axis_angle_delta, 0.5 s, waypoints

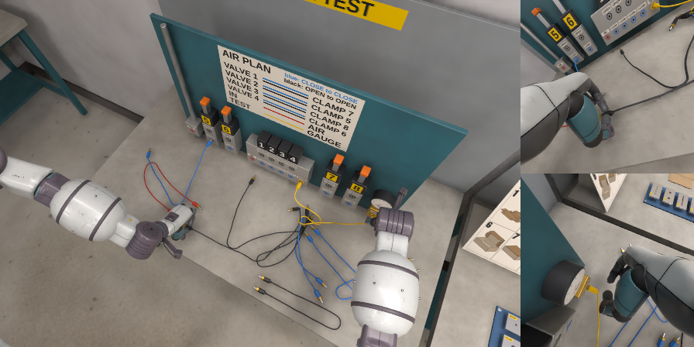R 942 -479 905, 25 49 -83, 2 -87 -50, 9, tips 24 37 133, 26 79 136, 9 55 93. L 663 96 823, 6 0 -100, -99 -15 -6, 0, tips 25 -43 132, 27 -71 135, 8 -55 81. Base. Camera 468 -347 1949, 40 25 -88, 49 -87 -3

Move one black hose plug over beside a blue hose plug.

right position: 0.0 0.0 0.0; gripper: 0.9; thumb: 0.0 0.0 0.0; index: 0.0 0.0 0.0; middle: 0.0 0.0 0.0
left position: -0.2 1.1 0.2; thumb: 0.0 -0.7 -0.2; index: 0.1 0.8 -0.3; middle: 0.0 0.0 -0.1
base: 0.0 0.0 0.0
